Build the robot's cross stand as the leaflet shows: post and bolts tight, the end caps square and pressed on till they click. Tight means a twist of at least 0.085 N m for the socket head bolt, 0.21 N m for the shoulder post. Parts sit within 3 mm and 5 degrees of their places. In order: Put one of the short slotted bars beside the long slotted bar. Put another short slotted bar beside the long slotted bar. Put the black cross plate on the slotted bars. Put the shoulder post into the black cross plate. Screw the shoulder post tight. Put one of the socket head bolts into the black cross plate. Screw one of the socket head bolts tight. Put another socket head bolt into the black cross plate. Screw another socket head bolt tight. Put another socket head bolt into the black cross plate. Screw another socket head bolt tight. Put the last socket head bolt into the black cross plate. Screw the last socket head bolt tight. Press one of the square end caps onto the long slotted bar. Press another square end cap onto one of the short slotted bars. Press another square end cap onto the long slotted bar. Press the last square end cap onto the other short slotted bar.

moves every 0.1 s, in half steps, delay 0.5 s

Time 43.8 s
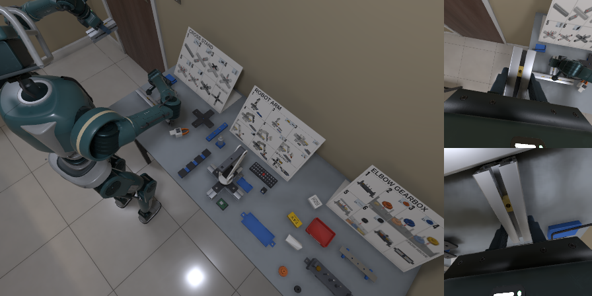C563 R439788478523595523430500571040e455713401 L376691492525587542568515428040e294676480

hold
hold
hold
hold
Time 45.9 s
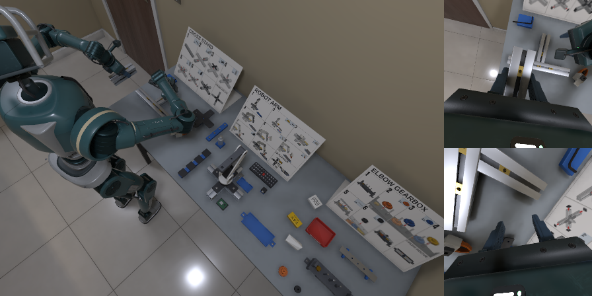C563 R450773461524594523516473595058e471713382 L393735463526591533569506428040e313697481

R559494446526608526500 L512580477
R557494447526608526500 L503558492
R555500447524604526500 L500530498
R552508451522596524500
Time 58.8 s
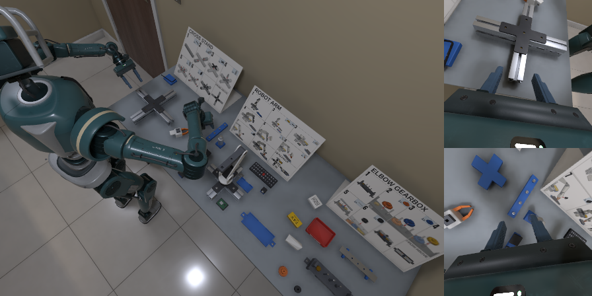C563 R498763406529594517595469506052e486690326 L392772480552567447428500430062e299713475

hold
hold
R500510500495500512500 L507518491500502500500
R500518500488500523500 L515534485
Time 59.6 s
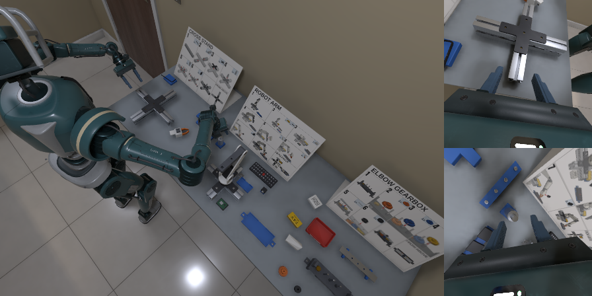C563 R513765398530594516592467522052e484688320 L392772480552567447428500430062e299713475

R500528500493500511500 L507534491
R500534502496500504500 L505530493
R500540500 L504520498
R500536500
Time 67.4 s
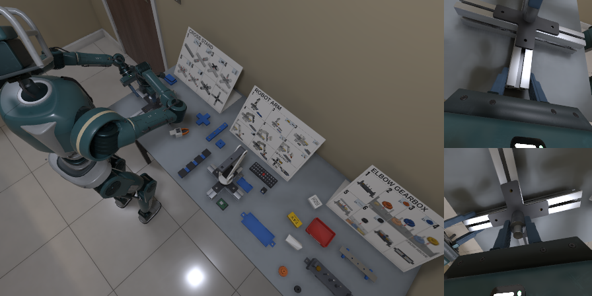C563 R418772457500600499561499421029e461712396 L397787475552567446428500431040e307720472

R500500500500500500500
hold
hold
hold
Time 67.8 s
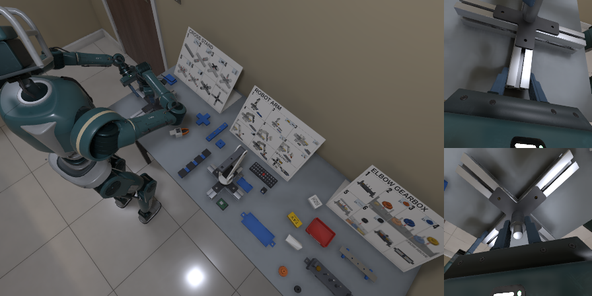C563 R418772457500600499520499402029e460715395 L397787475552567446428500430040e307720472

R500500500500500500500
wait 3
R500500500500500500510
R500500500500500500508
hold
hold
R500500500500488502500
R502500502502444502500
R502500502502400500500
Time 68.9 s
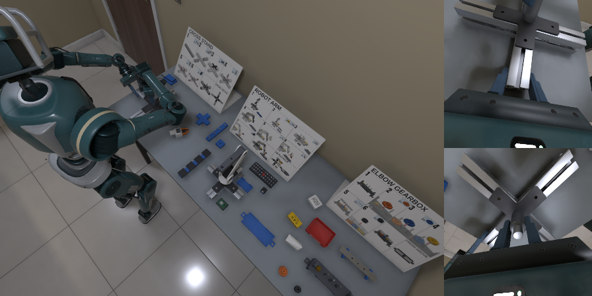C563 R418772457500600499520499402030e460715395 L397787475552567446428500430040e306720472

R502500500502378500500
R500500500502376500500
R502500500502374500500
R500500500500374500500
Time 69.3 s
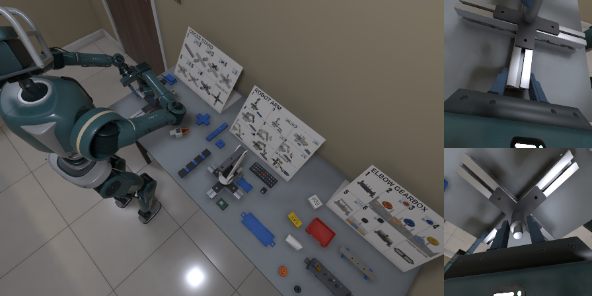C563 R417772456500600499523499403037e460715395 L397787475552567447428501430040e306720472

R500500500500374500500
R498500500502376500500
R498500500502374502500
R500500500500374502500
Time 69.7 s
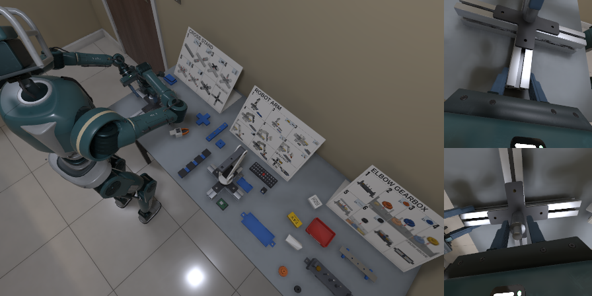C563 R418772457500600500585500447037e462711396 L397787475552567447428500430040e306720472

R502498500502374500500
R500500500502376500500
R500500500502376500500
R498500500500374500500
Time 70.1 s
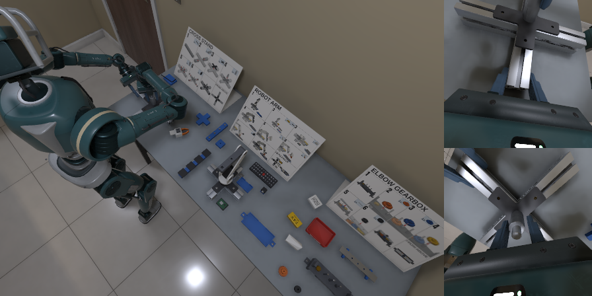C563 R418772457500600500594500533037e462706397 L397787475552567447428500430040e306720472

R498500500500374500500
R500500502502374500500
R500500500502374502500
R500500500500382500500
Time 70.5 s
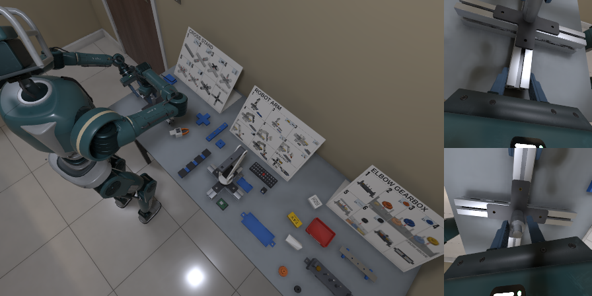C563 R418772457500600500533500595037e463703398 L397787475552567447428500430040e306720472

R502500500500412500500
R500500500500444500483
R500500500500474500500
hold
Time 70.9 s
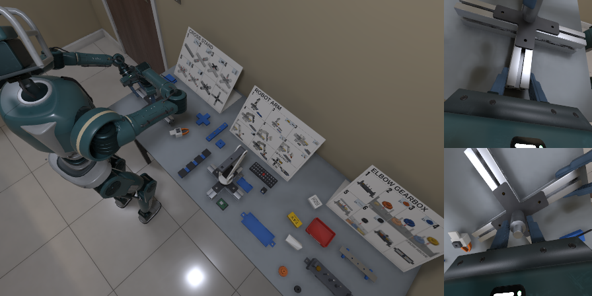C563 R418772457500600500446500584037e463700399 L397787475552567447428500430040e306720472

hold
R502500500500512500500
R502500500500556500500
R502500500498600500500
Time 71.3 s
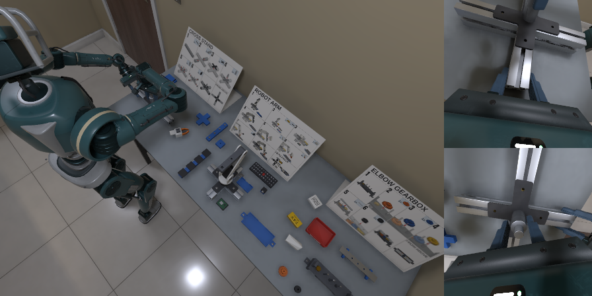C563 R418772457500600500406500535037e463698400 L397787475552567447428500430040e306720472

R502500500498622500500
R502500500498624500500
R500500500498624500500
R500500500498626500500
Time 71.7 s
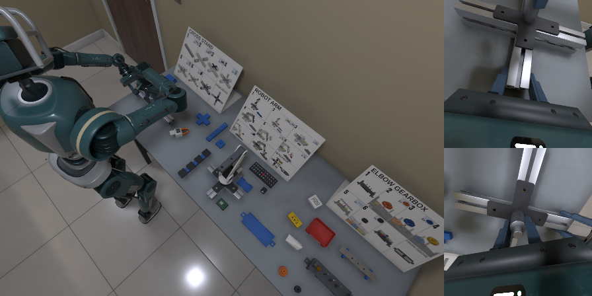C563 R418772457500600500406500533029e463698400 L397787475552567446428500430040e306720472

R500500500498626500500
R500500500498626500500
R500500500498626500500
R500500500498626500500
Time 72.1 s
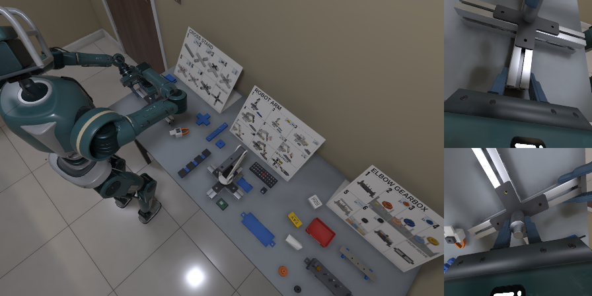C563 R418772457499600500456500590029e463700399 L397787475552567446428500430040e306720472

R500500500498626500500
R500500502500626502500
R500500502500626502500
R500500502500626502500
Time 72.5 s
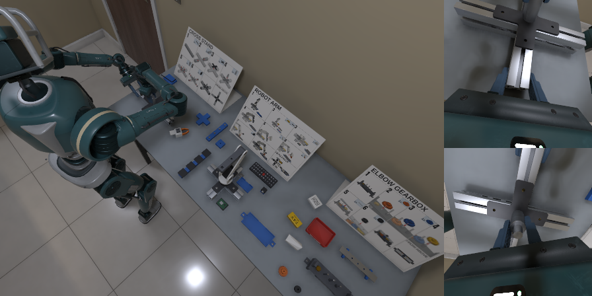C563 R418772457500600500543500590029e463703398 L397787475552567446428500430040e307720472

R502500502500626502500
R502500502500626502500
R502500502500626502500
R502500502500618502500
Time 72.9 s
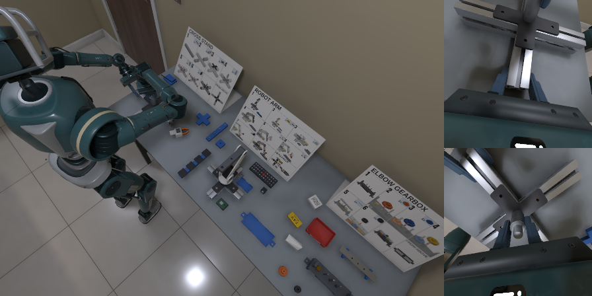C563 R418772457500600500597500522029e462707397 L397787475552567446428500430040e307720472

R502500502500590502500
R502500502502556502500
R502500502502526502500
hold
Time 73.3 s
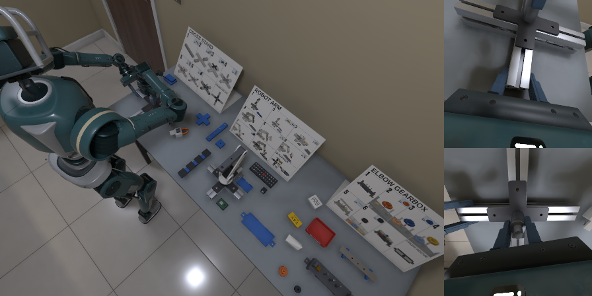C563 R418772457500600499578499438029e461711396 L397787475552567446428499430040e307720472

hold
R500500500500500500500
hold
hold
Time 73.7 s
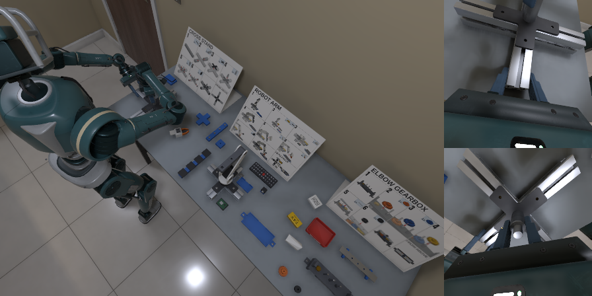C563 R417772457500600499524499403029e460715395 L397787475552567446428499430040e307720472

hold
R500500500500500500500
hold
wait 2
R500500500500500500510
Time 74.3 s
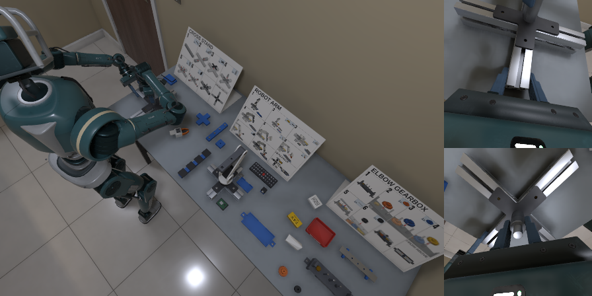C563 R417772457500600499520499402029e460715395 L397787475552567446428500430040e306720472

R500500500500500500508
R500500500500498500500
R500500500500462502500
R502500502502414502500
R502500502502384502500
R500500500502376502500
R500500500500374500500
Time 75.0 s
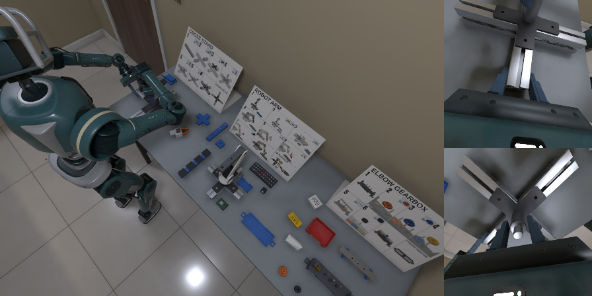C563 R418772457501600499520499402037e460715395 L397787475552567447428501430040e306720472

R500500500502374500500
R500500500502374500500
R500500498502374500500
R500500500500374500500
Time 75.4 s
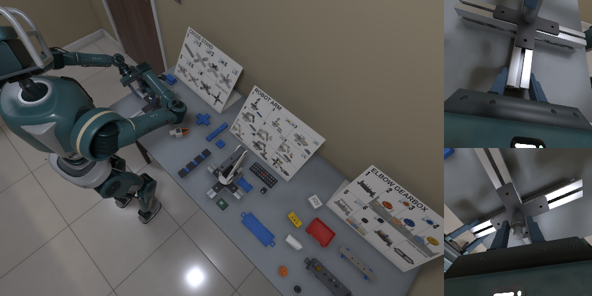C563 R418772457500600500564500424037e461712396 L397787475552567447428501430040e306720472

R498500500500376500500
R500500502502376500500
R500500500502374502500
R500500500500374502500
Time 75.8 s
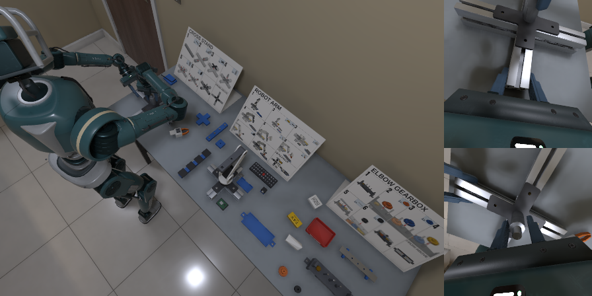C563 R418772457500600500600500503037e462708397 L397787475552567447428500430040e306720472

R500500500500374500500
R498500500502374500500
R500500500502374500500
R500500500500376500500
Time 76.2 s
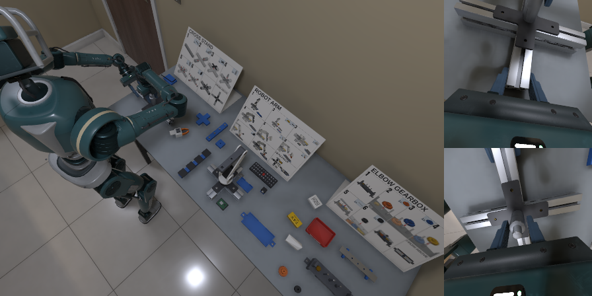C563 R418772457500600500560500580037e463704398 L397787475552567447428500430040e306720472

R500500500500376500500
R500500500502398500500
R500500500500430500483
R500500500500464500500
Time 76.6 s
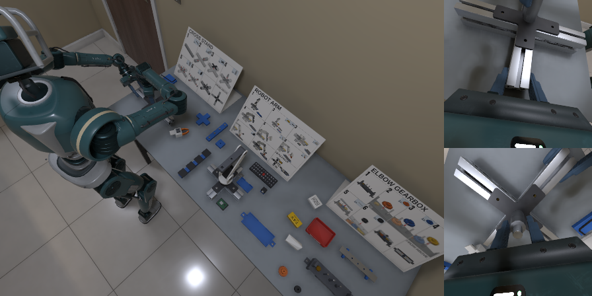C563 R418772457500600500475500597037e463701399 L397787475552567447428500430040e306720472

hold
R502500500500498500500
hold
R502500500500536500500
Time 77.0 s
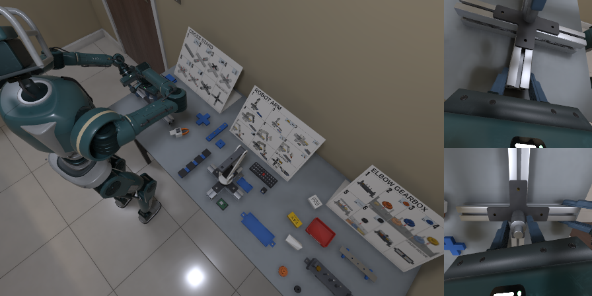C563 R418772457500600500411500546037e463698400 L397787475552567447428500430040e306720472

R502500500500586500500
R502500500498616500500
R502500500498624500500
R500500500498626500500
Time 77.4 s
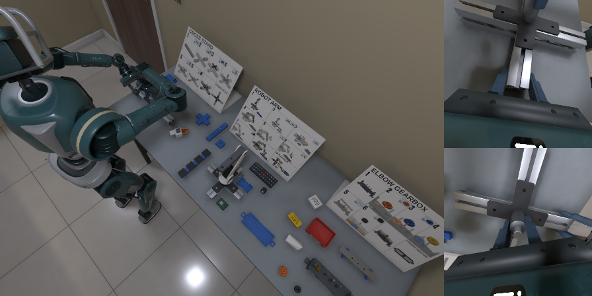C563 R418772457500600500405500531029e463698400 L397787475552567447428501430040e306720472

R500500500498626500500
R500500500498626500500
R500500500498626500500
R500500500498626500500
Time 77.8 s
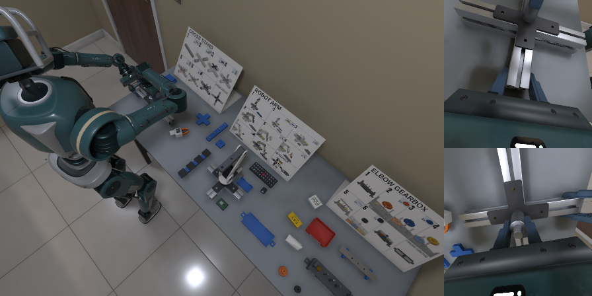C563 R418772457500600500431500572029e463699400 L397787475552567446428500430040e306720472

R500500500498626500500
R500500500500626500500
R500500502500626500500
R500500502500626502500
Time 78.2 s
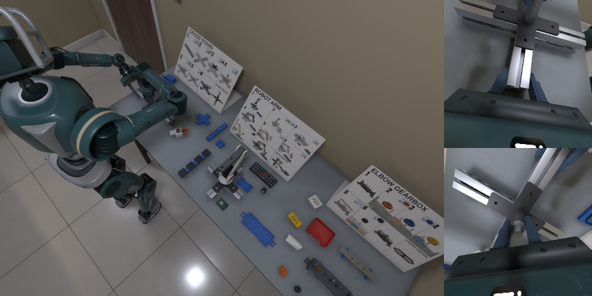C563 R418772457500600500513500599029e463702399 L397787475552567446428500430040e306720472

R500500502500626502500
R502500502500626502500
R502500502500626502500
R502500502500626500500
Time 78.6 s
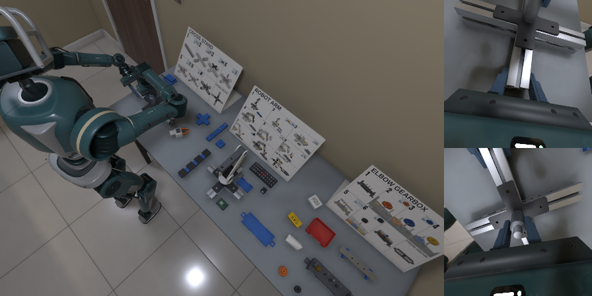C563 R418772457500600500586500551029e463706398 L397787475552567446428500430040e307720472

R502500502500624500500
R502500502500602502500
R502500502502570502500
R502500502502536502500
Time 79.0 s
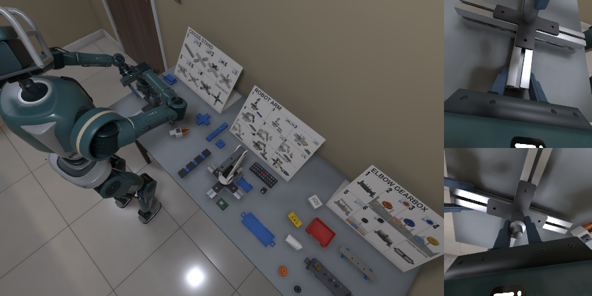C563 R418772457500600499594500465029e462710397 L397787475552567446428500430040e307720472

R502500502502514502500
hold
hold
R500500500500500500500
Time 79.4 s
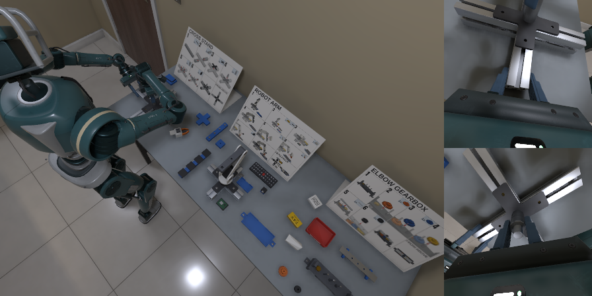C563 R417772457500600499536499407029e460714396 L397787475552567446428500430040e307720472

hold
hold
hold
R500500500500500500500
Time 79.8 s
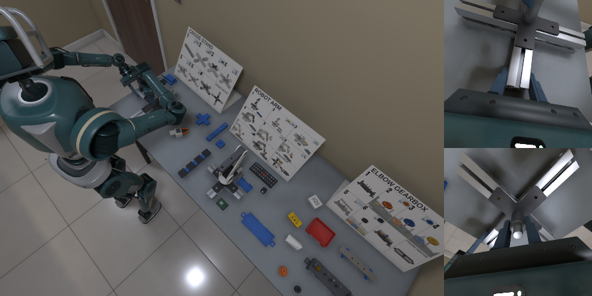C563 R417772457500600499520499402029e460715395 L397787475552567446428500430040e307720472

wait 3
R500500500500500500510
R500500500500500500508
hold
hold
R500500500500496500500
R500500500502458502500
R502500500502410502500
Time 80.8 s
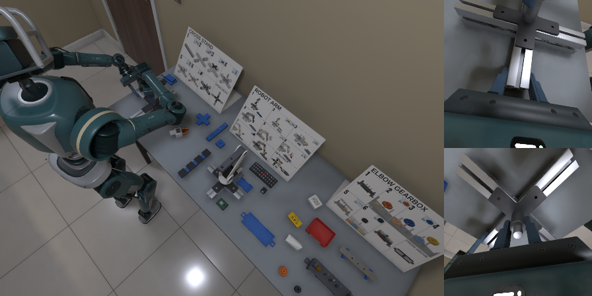C563 R417772457500600499520499402029e460715395 L397787475552567446428500430040e306720472

R502500502502382502500
R502500502500376500500
R500500500502374500500
R498500498502374500500
